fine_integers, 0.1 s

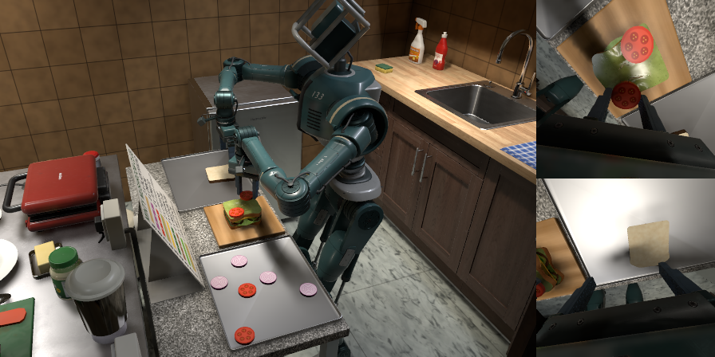R 393 -119 132, 0 0 -100, 10 -100 0, 110. L 364 101 94, 0 0 -100, 77 -63 0, 47. Base. Camera 601 1332 915, -21 -83 -52, -97 24 0
39260,-11861,13176,-31365,-1551,-17,11000,36449,10073,9389,-28373,-13463,-33,4711,0,0,0

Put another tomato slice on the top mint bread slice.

39258,-11863,13174,-31365,-1550,-17,11000,36449,10073,8789,-28379,-13463,-39,4666,-9,20,1
